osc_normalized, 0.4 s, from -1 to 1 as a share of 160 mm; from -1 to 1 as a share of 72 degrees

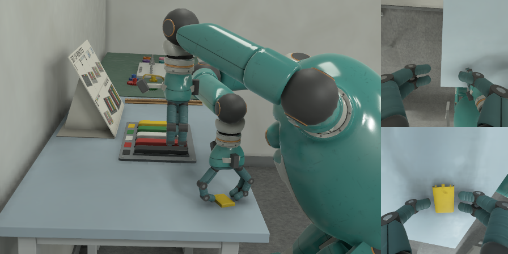R 281 218 5, 0 0 -100, -85 -53 0, 47, tips 0 -33 130, 12 31 131, -12 32 131. L 387 379 201, 0 0 -100, 17 -98 0, 47, tips 0 33 130, 12 -31 131, -12 -32 131. Base. Camera 255 1369 537, 10 -95 -29, -99 -12 6

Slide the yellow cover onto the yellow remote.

[0.000, 0.000, 0.000, 0.000, 0.000, 0.000, 0.40, 0.000, 0.029, 0.000, 0.000, -0.036, -0.003, 0.000, -0.031, -0.003, 0.000, 0.000, 0.000, 0.000, 0.000, 0.000, 0.24, 0.000, 0.000, 0.000, 0.000, 0.000, 0.000, 0.000, 0.000, 0.000, 0.000, 0.000, 0.000]
